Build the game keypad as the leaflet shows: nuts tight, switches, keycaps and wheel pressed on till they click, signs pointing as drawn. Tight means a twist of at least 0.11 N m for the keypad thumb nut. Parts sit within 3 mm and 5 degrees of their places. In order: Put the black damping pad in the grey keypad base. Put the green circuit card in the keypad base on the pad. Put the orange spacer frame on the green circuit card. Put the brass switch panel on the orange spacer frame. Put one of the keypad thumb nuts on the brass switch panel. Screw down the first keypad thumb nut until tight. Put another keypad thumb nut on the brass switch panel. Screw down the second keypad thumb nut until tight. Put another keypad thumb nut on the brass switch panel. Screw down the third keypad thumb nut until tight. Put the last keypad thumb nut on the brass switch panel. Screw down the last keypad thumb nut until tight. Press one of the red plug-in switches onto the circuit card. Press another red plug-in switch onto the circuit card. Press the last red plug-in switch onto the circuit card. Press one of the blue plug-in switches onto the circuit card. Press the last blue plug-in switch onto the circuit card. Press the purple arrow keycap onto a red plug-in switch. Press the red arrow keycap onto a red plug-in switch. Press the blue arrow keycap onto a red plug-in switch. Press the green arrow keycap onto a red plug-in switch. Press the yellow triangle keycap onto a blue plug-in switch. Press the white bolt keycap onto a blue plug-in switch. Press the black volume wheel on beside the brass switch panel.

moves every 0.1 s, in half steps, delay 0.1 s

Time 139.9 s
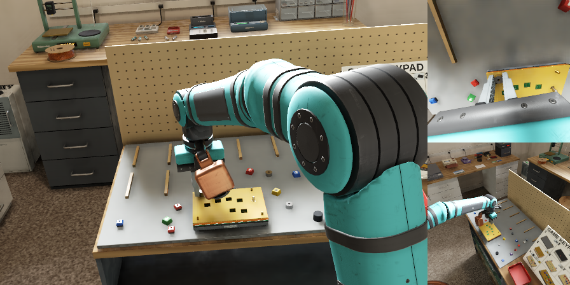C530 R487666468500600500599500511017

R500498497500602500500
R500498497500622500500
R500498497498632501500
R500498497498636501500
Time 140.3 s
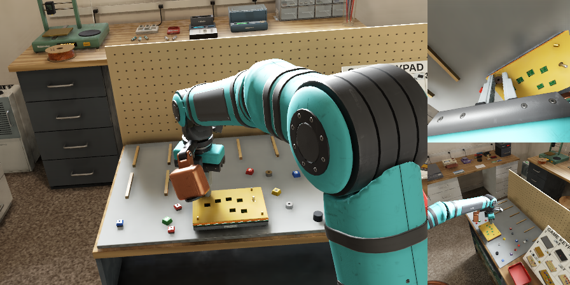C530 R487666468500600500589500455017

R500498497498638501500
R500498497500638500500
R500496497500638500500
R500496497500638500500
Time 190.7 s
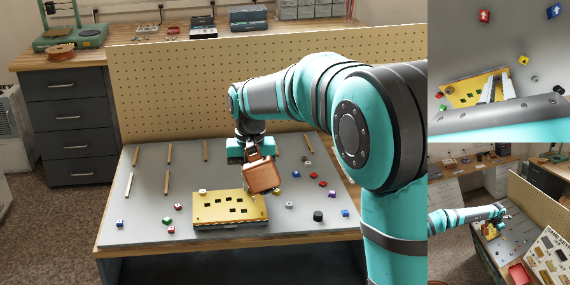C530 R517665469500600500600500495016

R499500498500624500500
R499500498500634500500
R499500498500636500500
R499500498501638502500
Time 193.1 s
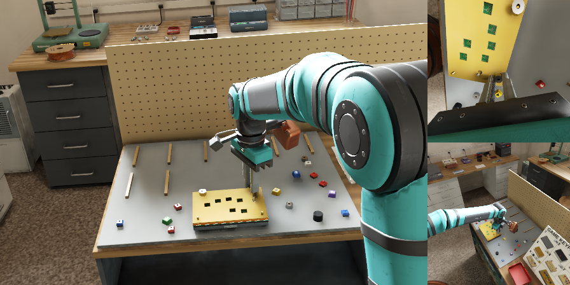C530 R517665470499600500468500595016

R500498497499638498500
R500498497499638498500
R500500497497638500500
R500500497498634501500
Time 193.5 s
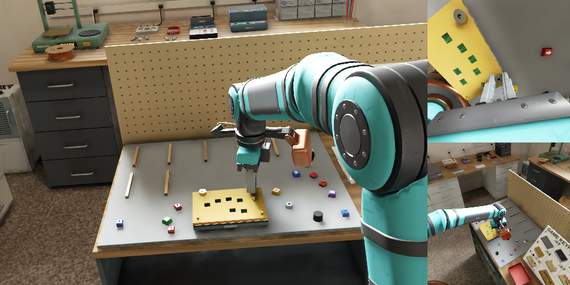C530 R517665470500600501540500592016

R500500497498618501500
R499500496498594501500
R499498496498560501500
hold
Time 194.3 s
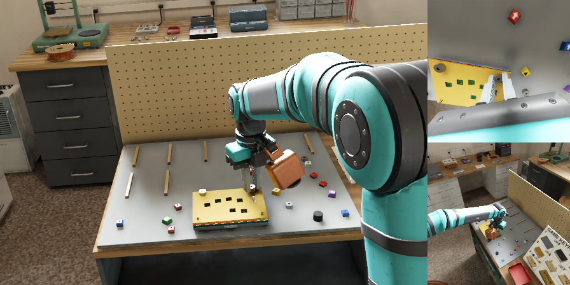C530 R517665469499600501590500544016

hold
R500498497500498500514
R500498497500498500510
hold
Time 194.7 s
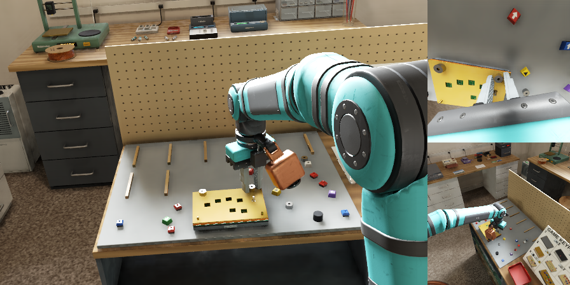C530 R517665469499600501590500544029

R499498498
R499498498500496500500
R499498498500480500500
R499498498500456500500
R499498498500424500500
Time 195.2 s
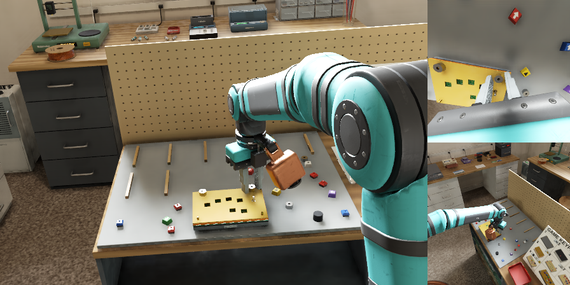C530 R517665469499600500589500546026

R499498498500396500500
R500498497502376499500
R502498499502368499500
R502496499502364499500
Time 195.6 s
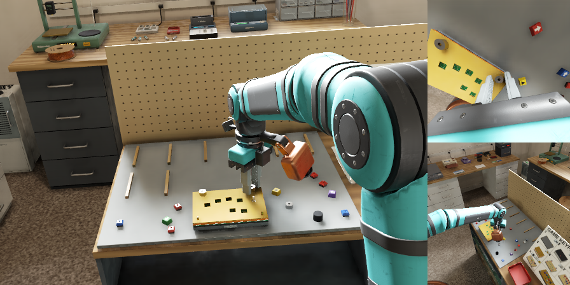C530 R517666469499600500551500586026

R500496500502364499500
R499496498502362499500
R499498498500362500500
R499498498500362500500
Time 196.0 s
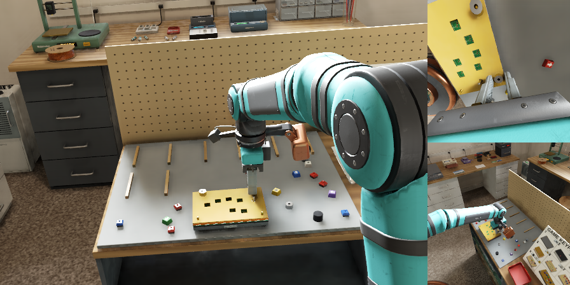C530 R517666470500600500480500598026

R499498498501364502500
R499498498501364502500
R499498498501364502500
R500498500503362500500
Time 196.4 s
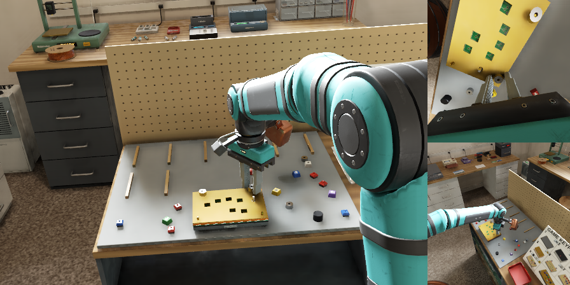C530 R517666470499600500420500560026

R500498500503362500500
R500498500503362500500
R499496498500364500500
R500496497500364500500
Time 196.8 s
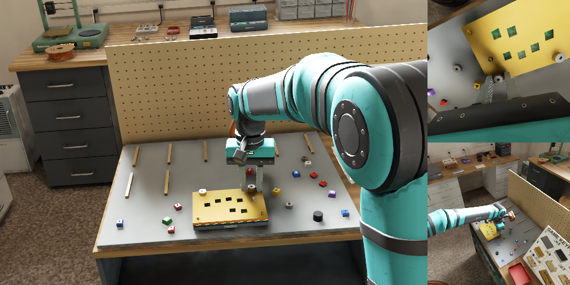C530 R517666471500600500400500491026

R500496497500364500500
R500498497500364500500
R500498497500364500500
R500498497500362500500
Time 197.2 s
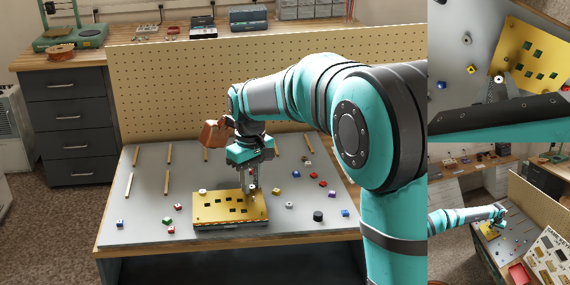C530 R517666470500600500425500434026

R502498499500362500500
R502498499500362500500
R499498498500364500500
R499498498500364500500
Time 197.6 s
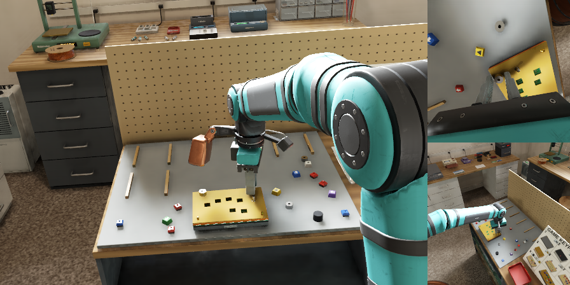C530 R517666470500600500498500400026

R499498498500364500500
R500498497500362500500
R502498499500362500500
R500496497500362500500
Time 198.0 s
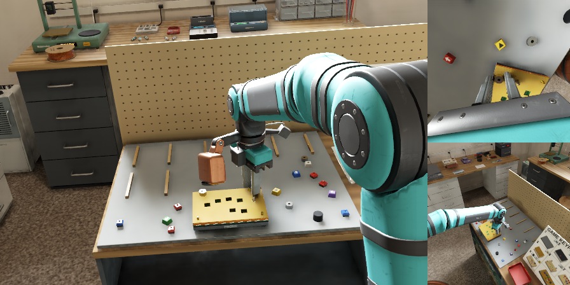C530 R516666470500600500565501424026

R500496497500366500496
R500496497499384498500
R500496497499408498500
R500498497502440499500
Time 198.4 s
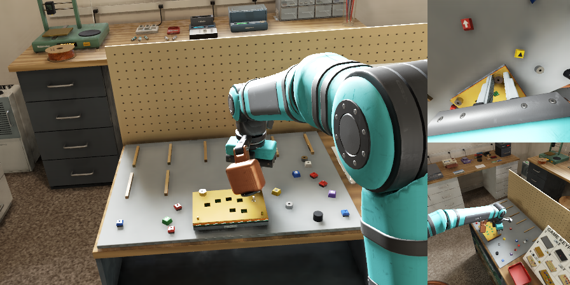C530 R517666469499600500599501483022

R499498498
hold
hold
hold
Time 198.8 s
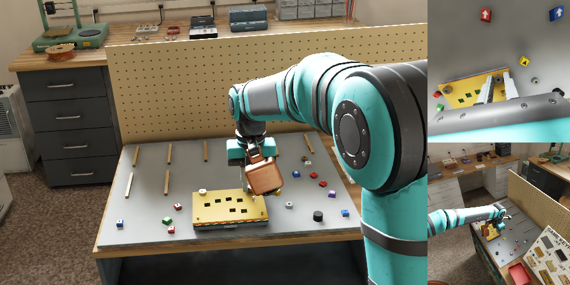C530 R517666469500600501600500502022

hold
R500496497500500500496
hold
R502496499500500500496
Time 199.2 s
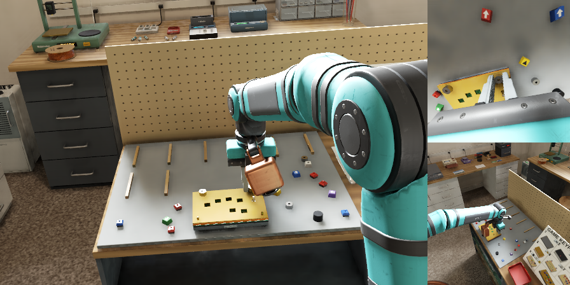C530 R517666469500600501600500503018

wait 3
R502498499500504500500
R502498499500520500500
R502498499500544500500
R502498499500578500500
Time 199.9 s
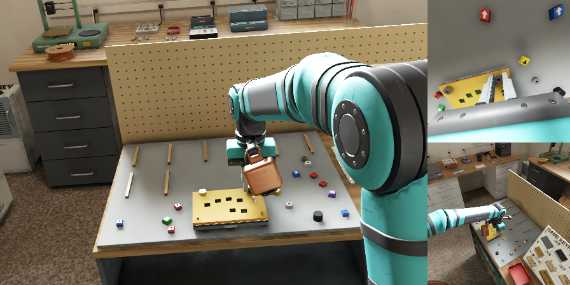C530 R517666469499600500600501495017

R502498499499606498500
R502498499499624498500
R500498500500634500500
R500498500500636500500
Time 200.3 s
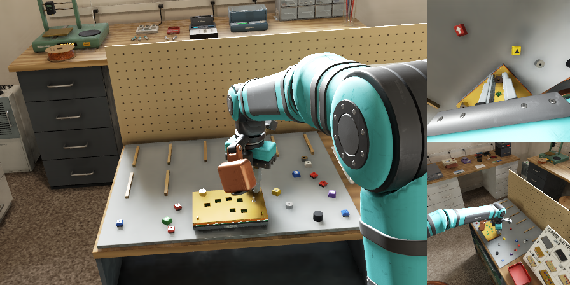C530 R516666470500600500580500440017

R500498500501638502500
R500498500500638500500
R500498500501638502500
R500498500500638500500
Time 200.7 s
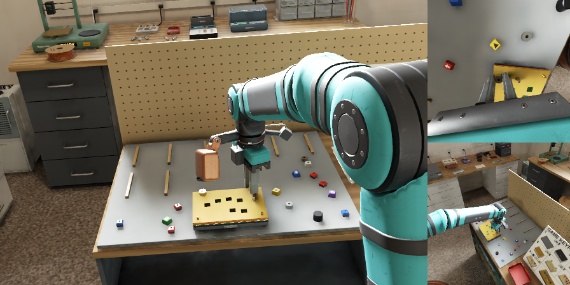C530 R516666470500600499520499402017

R500498500500638500500
R500498500500638500500
R500498500502638499500
R502498499502636499500
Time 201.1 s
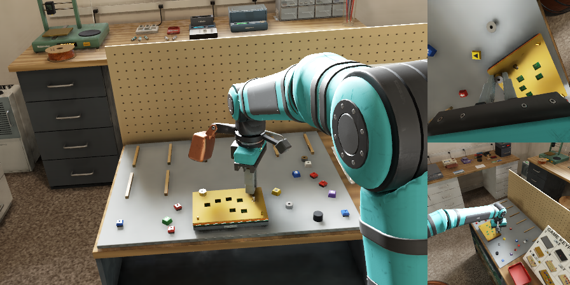C530 R517666470499600499449499414017

R502498499502636499500
R499498498502636499500
R499498498502638499500
R500498497502638499500
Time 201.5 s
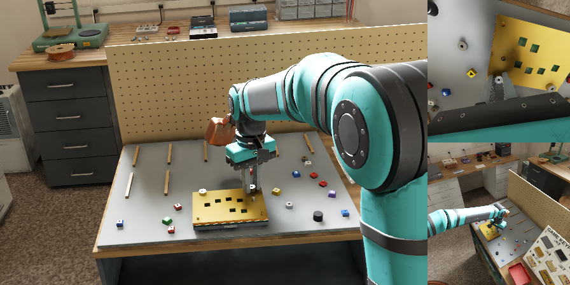C530 R517666470499600500405499470017

R500498497500638500500
R500498497500636500506
R500498497500636500500
R500496497499636498500
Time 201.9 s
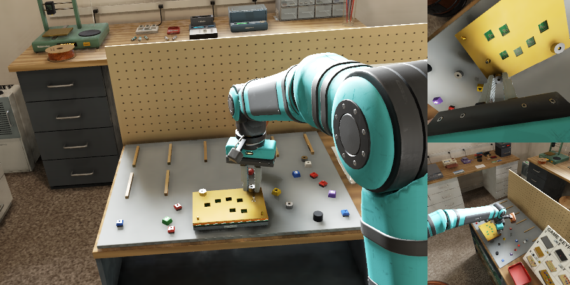C530 R517666470499600500409499541017

R500496497499638498500
R500498497499638498500
R502498499500638500500
R502498499500636500500
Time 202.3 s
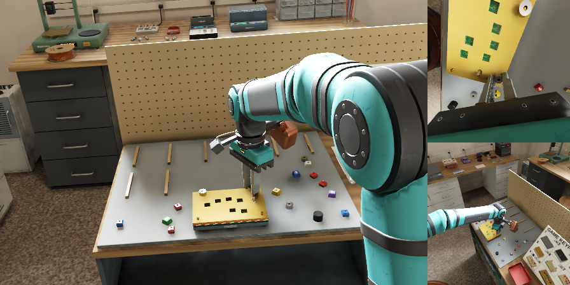C530 R517666470500600501460499592017

R502498499498636501500
R500498497498636501500
R500496497498638501500
R499496498499638498500
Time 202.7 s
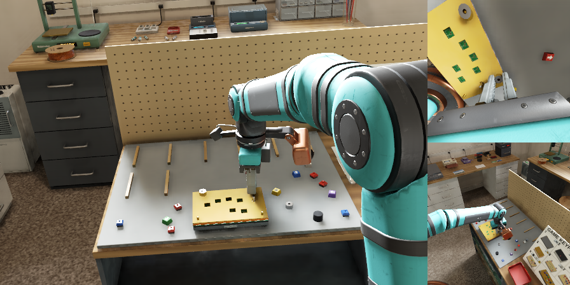C530 R517666470499600501522500597017

R499498498497634500500
R497498500498616501500
R499498498498594501500
R499498498500560500500
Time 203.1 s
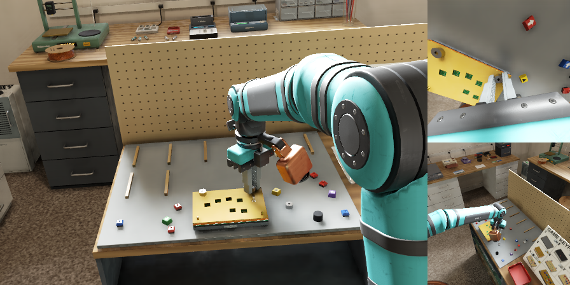C530 R517666469500600500582500557016

hold
R500498500500512500506
hold
hold
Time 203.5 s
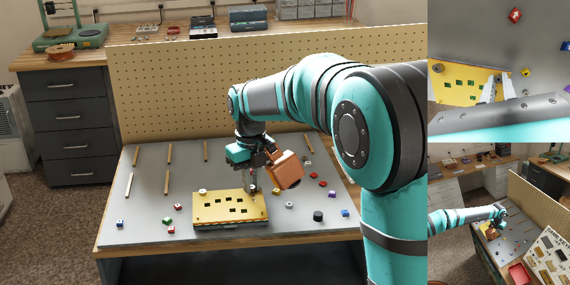C530 R517666469500600500590500545016

hold
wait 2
R500498500501500502515
R500498500501500502510
R499498498
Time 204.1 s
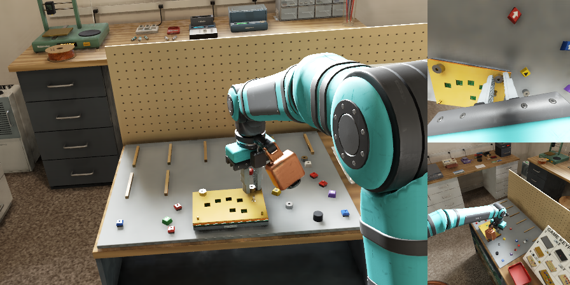C530 R517666470500600500590500544028

hold
R499496498500488500500
R499496498500470500500
R499498498502440499500
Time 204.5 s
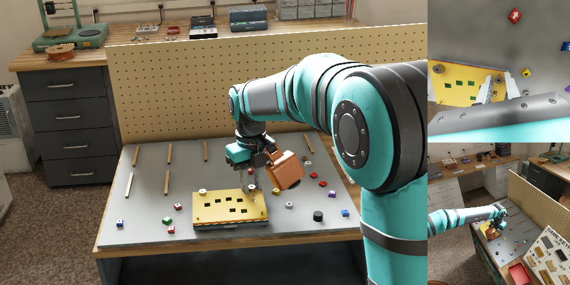C530 R517666470499600500589501546026

R499498498502408499500
R499498498502384499500
R500498497500370500500
R500498497500366500500
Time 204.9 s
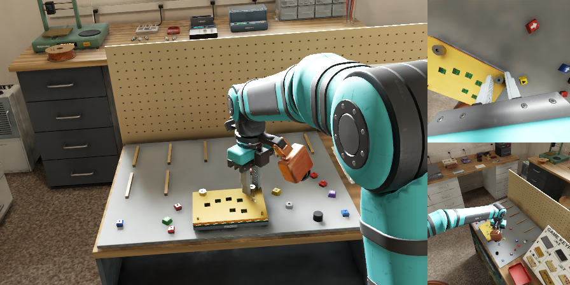C530 R517666470499600500565500576026

R500498497502364499500
R502496499502364499500
R502496499502362499500
R502496499500362500500
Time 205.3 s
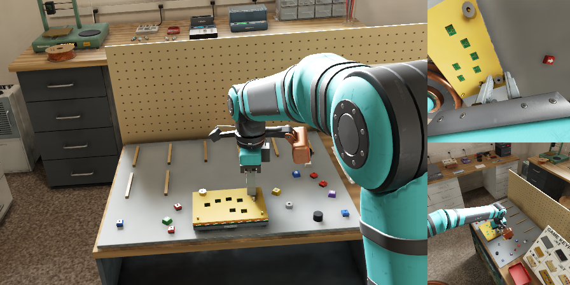C530 R517666470500600500490500599026

R499496498501362502500
R499496498501364502500
R499496498501364502500
R499498498503364500500
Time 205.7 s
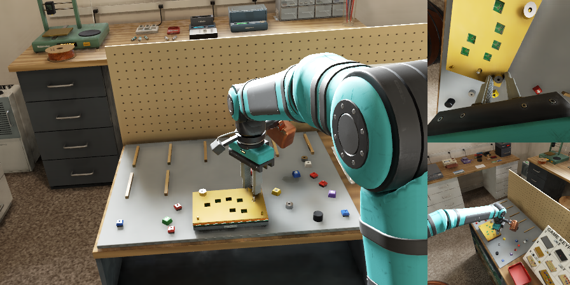C530 R517666470499600500426500567026

R499498498503362500500
R499498498503362500500
R500498497500362500500
R500498497500364500500
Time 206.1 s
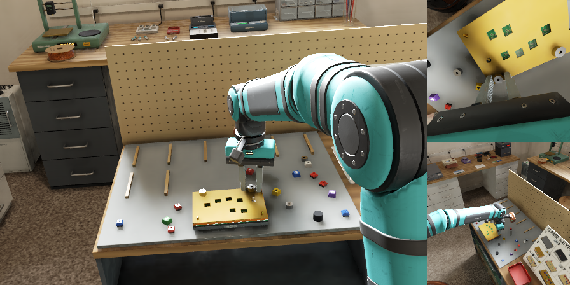C530 R517666471500600500400500500026

R500498497500364500500
R499496498500364500500
R499496498500364500500
R499496498500362500500
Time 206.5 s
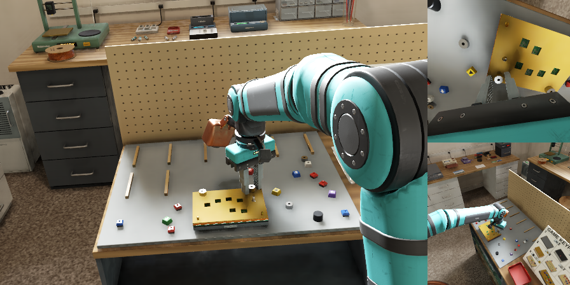C530 R517666470500600500420500441026

R499498498500362500500
R499498498500362500500
R500496497500364500500
R500496497500364500500
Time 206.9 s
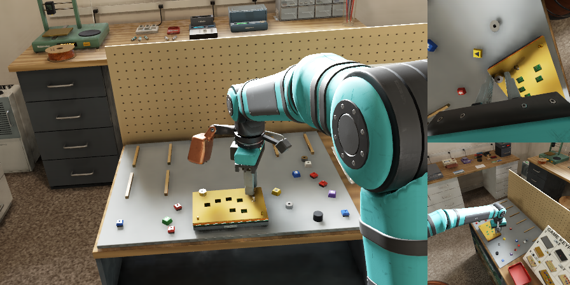C530 R516666470500600500489500401026

R500496497500364500500
R500496497500364500500
R500498500500362500500
R502498499500362500500
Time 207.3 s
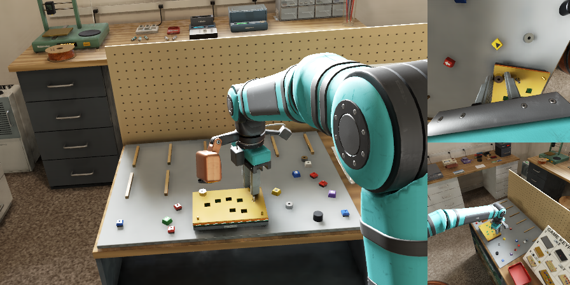C530 R516666470500600500550500414026

R502498499500362500500
R502498499500374500496
R500498497499394498500
R500498497499424498500
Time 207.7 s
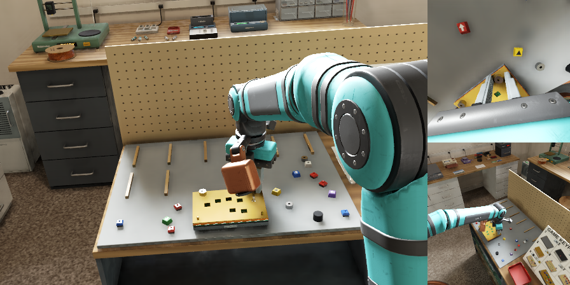C530 R517666470499600500597501476022

R499498498502456499500
hold
hold
R500496497500498500500
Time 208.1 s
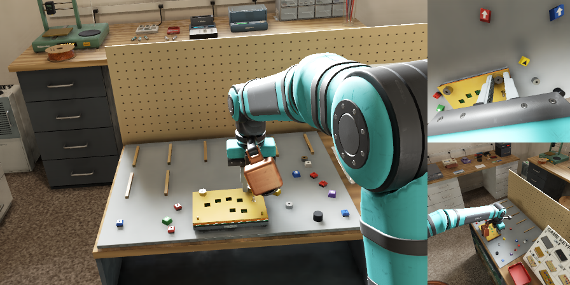C530 R517666470500600500600500502022

hold
hold
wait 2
R499498498500500500496
hold
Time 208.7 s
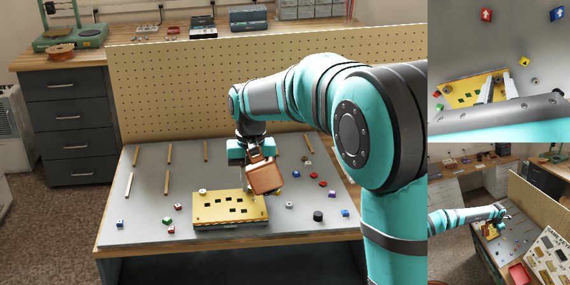C530 R517666469500600500600500502022

R499498498500500500496
hold
R500498497500500500496
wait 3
R499498498500512500500
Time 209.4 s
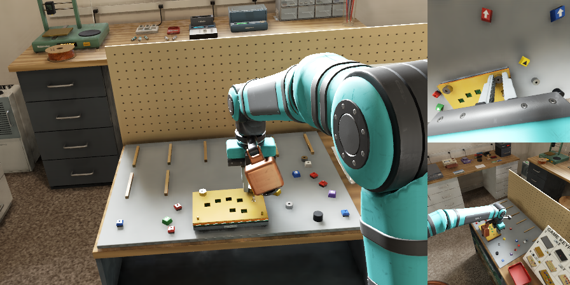C530 R517666469500600500600500502017

R499498498500530500500
R499498498500560500500
R499498498500592500500
R499498498500616500500
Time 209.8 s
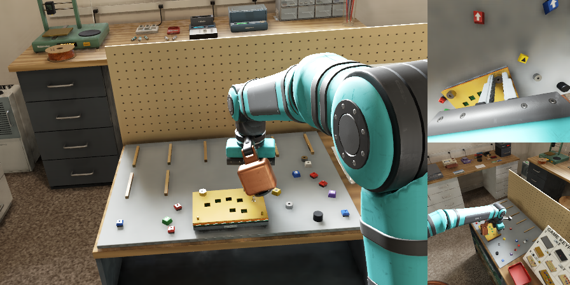C530 R517666470500600500598500478017

R499498498500630500500
R499498498500634500500
R499498498500636500500
R500498497500636500500
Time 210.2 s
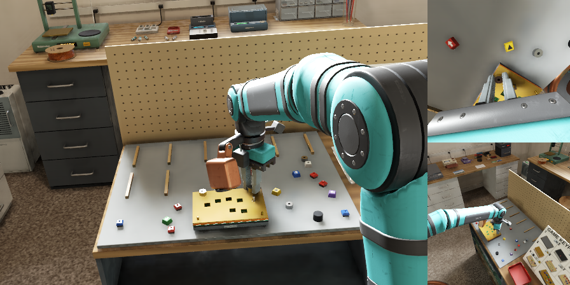C530 R516666470500600500560500420017

R502498499501636502500
R502498499501636502500
R502498499501638502500
R502498499500638500500
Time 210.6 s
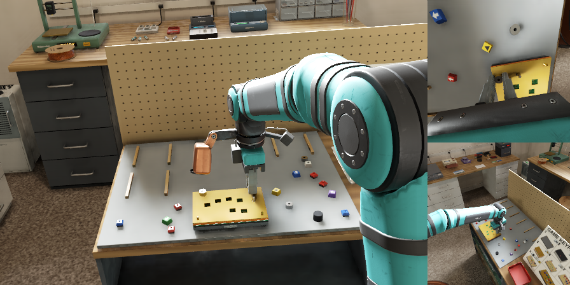C530 R516666470500600500492500400017

R499498498500638500500
R499498498500636500500
R499496498500636500500
R500496500500636500500
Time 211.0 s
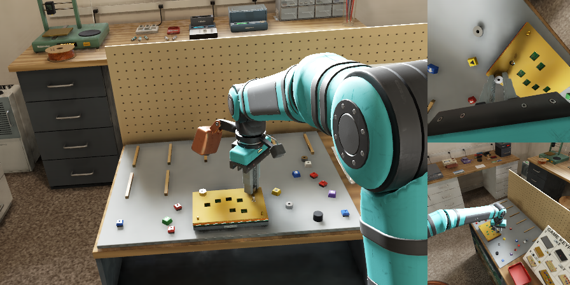C530 R517666470499600499428499431017

R500498500500638500500
R500498500500638500500
R499498498502638499500
R499498498500636497500
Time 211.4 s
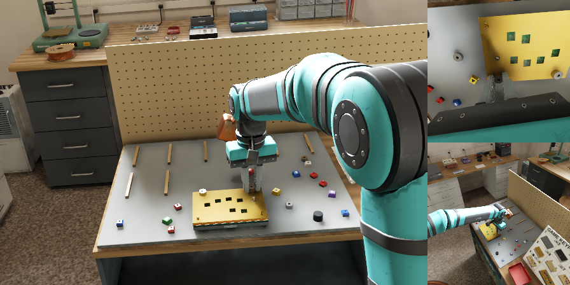C530 R517666470499600500400499497017

R499498498499636498500
R500498500499636498500
R500498500500638500500
R500496500500638500500
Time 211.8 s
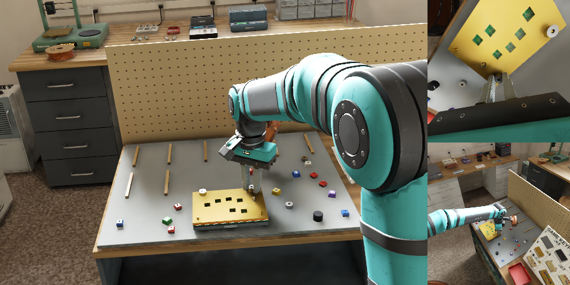C530 R517666470499600500418500557017

R500496500500638500500
R500496500500636500500
R499496498500636500500
R499496498500636500500
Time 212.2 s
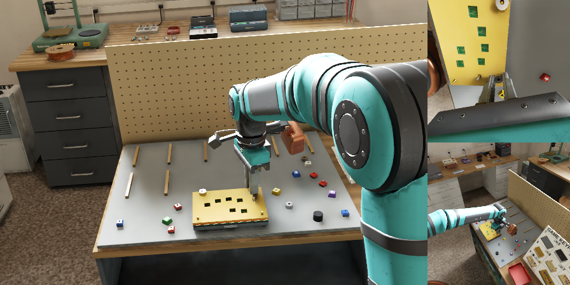C530 R517666470499600500486500599017

R499496498499638498500
R499496498500638500500
R500496500500638500500
R500496500500626500500
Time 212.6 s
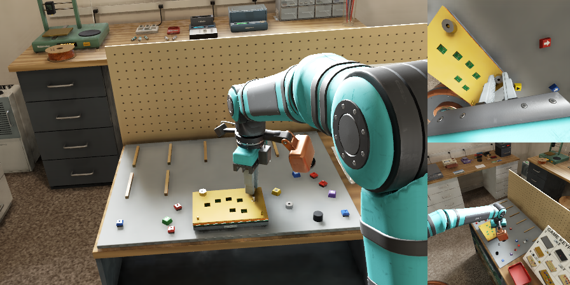C530 R517666470500600501556500583017

R502496499498606501496
R502496499498576501500
hold
R502496499500522500500
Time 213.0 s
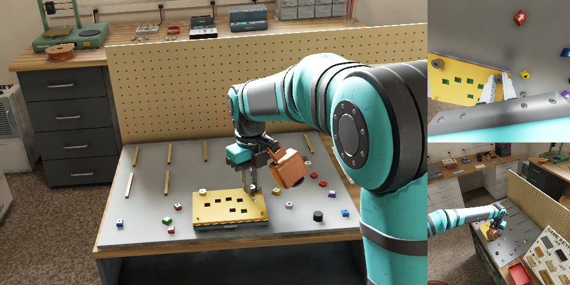C530 R517666469500600500587500549016

hold
hold
hold
hold
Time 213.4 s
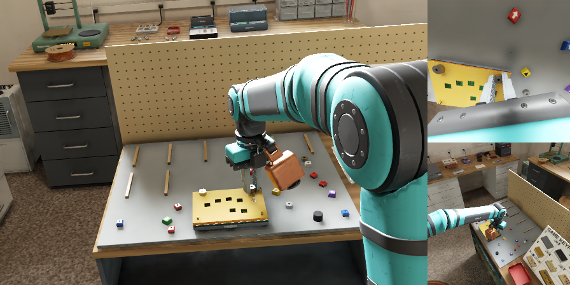C530 R517666469500600500590500544016

R502496499500498500500
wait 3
R502496499500498500515
R502496499500498500510
hold
hold
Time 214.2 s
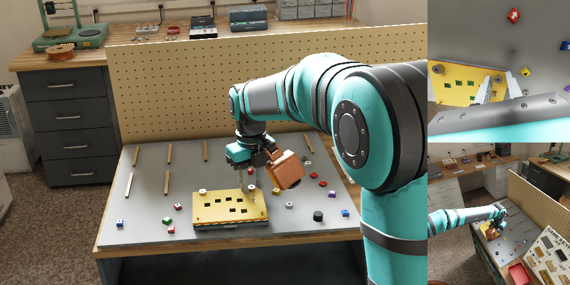C530 R517666470500600500590500544026

R499498498500488500500
R499498498500470500500
R499498498502440499500
R498498497502408499500
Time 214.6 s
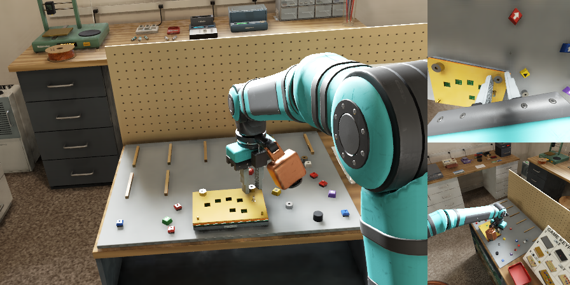C530 R517666470500600500587500549026

R498498497502384499500
R500498497500370500500
R502498499500366500500
R502496499500364500500
